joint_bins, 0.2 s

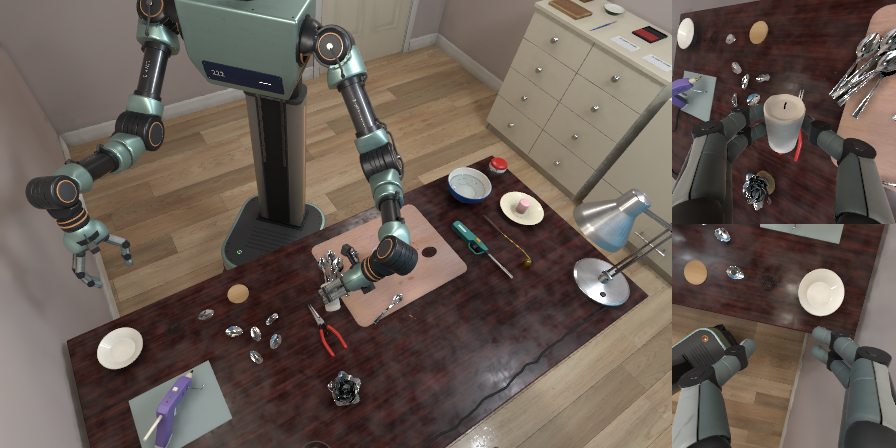R joints 46 -2 65 16 -100 36, 671 -146 930, 17 30 -94, 87 -50 0, 62, tips 0 -40 146, 12 39 146, -12 39 146. L joints 30 35 68 65 -100 -45, 560 380 893, 11 -55 -83, -76 49 -43, 34, tips 0 26 145, 12 -25 146, -12 -25 146. Torso joints 716. Camera 1046 450 1830, -60 -10 -80, -25 97 7

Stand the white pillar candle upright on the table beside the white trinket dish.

128 128 128 128 128 128 126 128 128 128 128 128 128 128 128 128 128 128 128 128 128 128 38 128 128 128 128 128 128 128 128 128 114
